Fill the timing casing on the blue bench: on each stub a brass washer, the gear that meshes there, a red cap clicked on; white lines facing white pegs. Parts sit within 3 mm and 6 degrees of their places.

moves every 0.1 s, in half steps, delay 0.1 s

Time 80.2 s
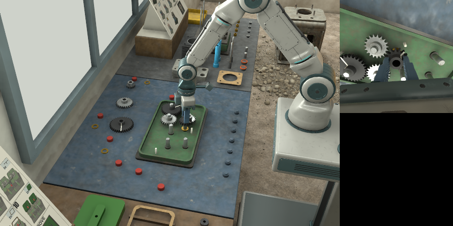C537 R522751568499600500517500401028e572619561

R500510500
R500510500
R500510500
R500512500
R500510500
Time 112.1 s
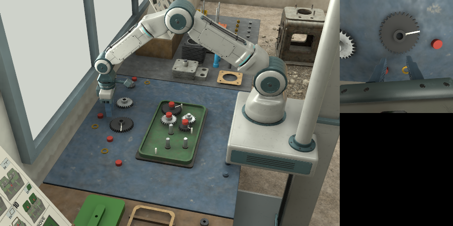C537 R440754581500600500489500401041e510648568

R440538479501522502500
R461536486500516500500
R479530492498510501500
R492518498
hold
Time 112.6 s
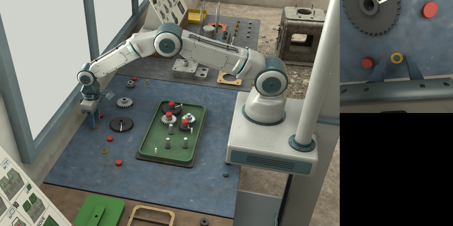C537 R428763577500600500475500403041e505662566

hold
hold
R501502502
R501506502501500502500
R500508500
R500510500
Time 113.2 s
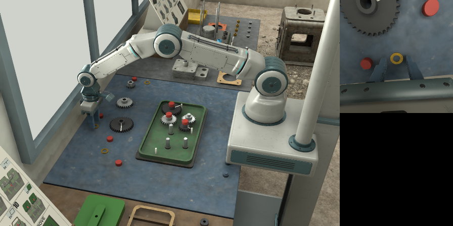C537 R428764577499600500475500403041e505662566

R500512500
R501514502
R500512500
R500510500
R500500500
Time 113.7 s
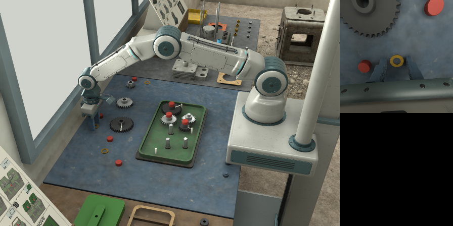C537 R428767577499600500475500403041e504664566

hold
hold
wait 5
R500498500
hold
hold
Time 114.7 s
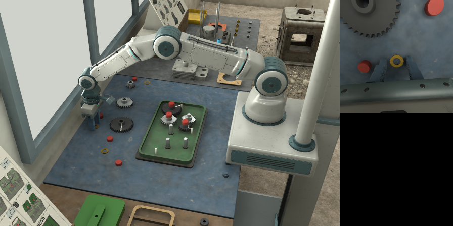C537 R428766577499600500475500403041e504663566

hold
R500500500502500499482
hold
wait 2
R503490501
R509474499
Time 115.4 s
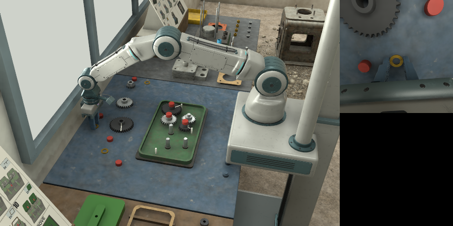C537 R428766577500600501475501403028e504663565

R529460494
R559458489499502498500
R585460485499506498500
R603464484499510498500
R611470481500512500500
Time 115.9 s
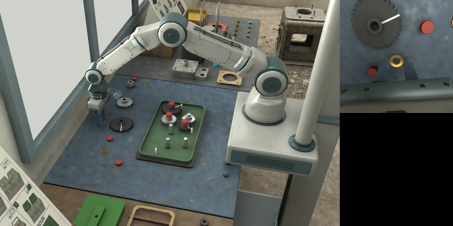C537 R441757575500600501472501404028e512643563

R614474479500512500500
R616476478499512498500
R616478478499512498500
R615482481501512497500
R615484481501512497500
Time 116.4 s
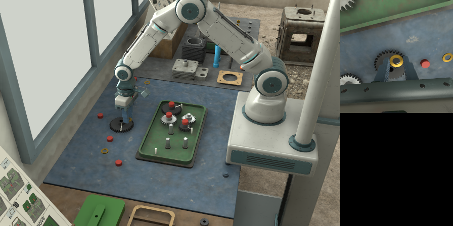C537 R470751569499600500462500407028e527623559

R615486481499512498500
R617488480500512500500
R609494482500512500500
R594498482499510498500
R572504486499508498500
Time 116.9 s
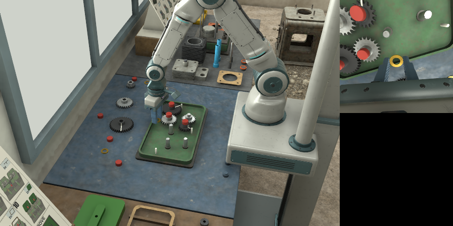C537 R498748564499600501452500412028e540611556

R549510491499506498500
R528510497
R512506500
hold
R499500498
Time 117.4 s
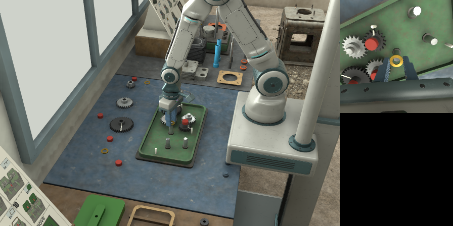C537 R507750562500600500449500414028e542610556

hold
hold
hold
R500502500
R500504500501500502500
R500508500
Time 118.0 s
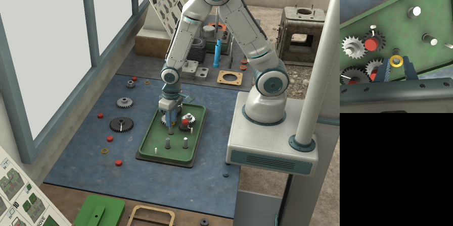C537 R507750562500600500450500414028e541610556

R500510500
R500512500
R500512500
R500512500
R500512500
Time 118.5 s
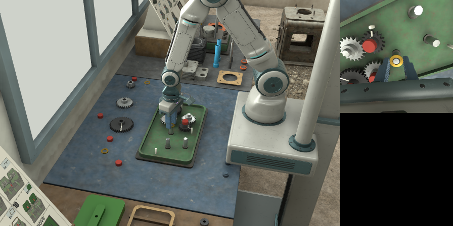C537 R507753562499600500450500414028e539612556

R500512500
R500512500
R500512500
R500512500
R500512500
